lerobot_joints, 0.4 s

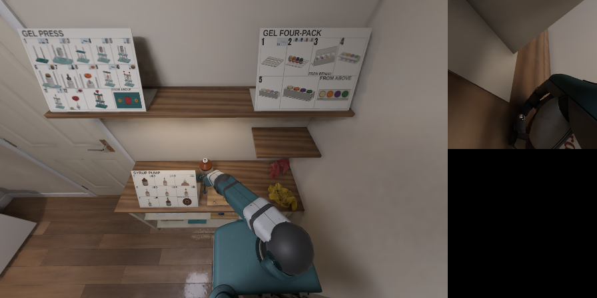R joints -32 112 40 -15 -37, 604 329 799, 36 -20 -91, 49 87 0, 2, tips 18 34 106, 19 57 107, 7 44 64. Torso joints 966. Base. Camera 16 171 1912, 63 -1 -78, -2 -100 0
{"j1.pos": -31.9, "j2.pos": 111.5, "j3.pos": 40.3, "j4.pos": -15.0, "j5.pos": -36.9, "grip.pos": 2, "thumb_x.pos": 17.5, "thumb_y.pos": 34.0, "thumb_z.pos": 106.0, "index_x.pos": 18.6, "index_y.pos": 56.6, "index_z.pos": 107.3, "middle_x.pos": 6.6, "middle_y.pos": 44.5, "middle_z.pos": 63.8, "t1.pos": 965.5, "forward.pos": 0.0, "left.pos": 0.0, "turn_left.pos": 0.0}

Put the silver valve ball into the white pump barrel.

{"j1.pos": -31.8, "j2.pos": 101.3, "j3.pos": 55.4, "j4.pos": -20.4, "j5.pos": -35.7, "grip.pos": 0, "thumb_x.pos": 17.6, "thumb_y.pos": 35.5, "thumb_z.pos": 105.5, "index_x.pos": 19.5, "index_y.pos": 54.2, "index_z.pos": 106.0, "middle_x.pos": 6.6, "middle_y.pos": 44.7, "middle_z.pos": 65.3, "t1.pos": 965.6, "forward.pos": 0.0, "left.pos": 0.0, "turn_left.pos": 0.0}
